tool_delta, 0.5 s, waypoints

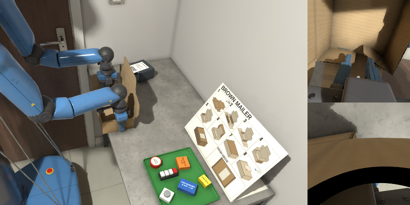R -80 904 820, 5 100 2, 36 0 -93, 13. L -169 849 1021, 1 100 1, -93 1 -37, 31. Base. Camera 1726, 6 66 75, 100 -9 0

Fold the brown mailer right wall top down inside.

R502503501500500499487 L487499450503502469505 B500500499
